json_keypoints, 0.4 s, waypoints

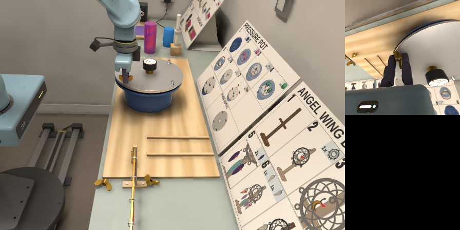R 513 -10 138, 0 0 -100, 4 100 0, 14. Base. Camera 565 -737 549, 11 79 -60, 99 -8 8
{"arm": {"points": [512.9, -9.6, 258.0, 512.3, -26.8, 138.0, 513.7, 7.5, 138.0]}, "base": [0.0, 0.0, 0.000]}

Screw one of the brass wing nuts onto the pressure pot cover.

{"arm": {"points": [513.6, -9.5, 258.0, 511.8, -19.5, 138.0, 515.4, 0.3, 138.0]}, "base": [0.0, 0.1, 0.000]}
